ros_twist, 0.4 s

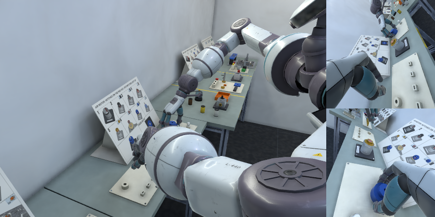R 533 -382 28, -1 0 -100, 77 63 0, 54, tips 22 20 153, 34 93 154, 9 95 154. L 664 47 116, 46 -12 -88, -9 98 -18, 4, tips 22 -40 153, 24 -76 155, 8 -54 93. Camera 529 755 684, 5 -90 -44, -100 -6 2

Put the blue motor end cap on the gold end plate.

right_twist: {linear: {x: 0.000, y: 0.001, z: 0.040}, angular: {x: 0.00, y: 0.00, z: 0.01}}
right_gripper: {position: 0.039}
right_thumb: {thumb_x: 0.000, thumb_y: 0.000, thumb_z: 0.000}
right_index: {index_x: 0.000, index_y: 0.000, index_z: 0.000}
right_middle: {middle_x: 0.000, middle_y: 0.000, middle_z: 0.000}
left_twist: {linear: {x: 0.000, y: 0.000, z: 0.000}, angular: {x: 0.00, y: 0.00, z: 0.00}}
left_gripper: {position: 0.004}
left_thumb: {thumb_x: 0.000, thumb_y: 0.000, thumb_z: 0.000}
left_index: {index_x: 0.000, index_y: 0.000, index_z: 0.000}
left_middle: {middle_x: 0.000, middle_y: 0.000, middle_z: 0.000}
